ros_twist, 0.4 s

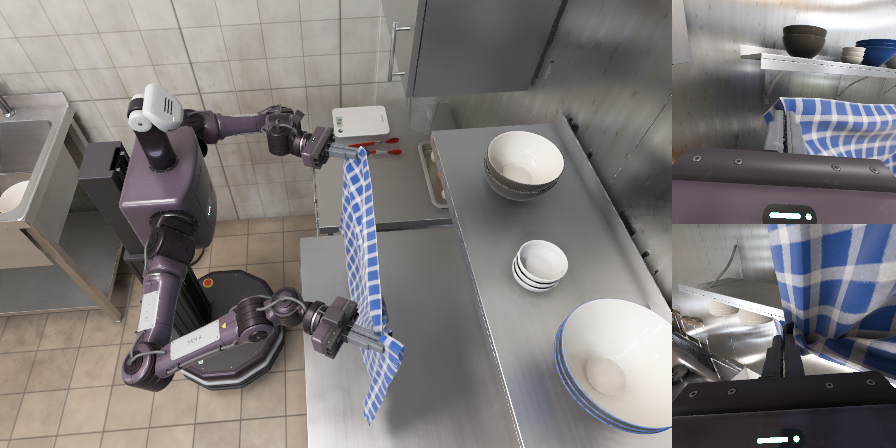R 560 -584 1316, 84 -53 15, 54 84 -8, 2. L 561 -77 1318, 90 -42 10, -42 -91 0, 2. Camera 463 -913 2172, 3 59 -81, 100 -8 -2

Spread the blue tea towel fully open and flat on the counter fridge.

right_twist: {linear: {x: 0.001, y: -0.004, z: 0.003}, angular: {x: 0.04, y: -0.05, z: -0.01}}
right_gripper: {position: 0.000}
left_twist: {linear: {x: 0.000, y: 0.002, z: 0.002}, angular: {x: 0.00, y: 0.00, z: 0.00}}
left_gripper: {position: 0.000}
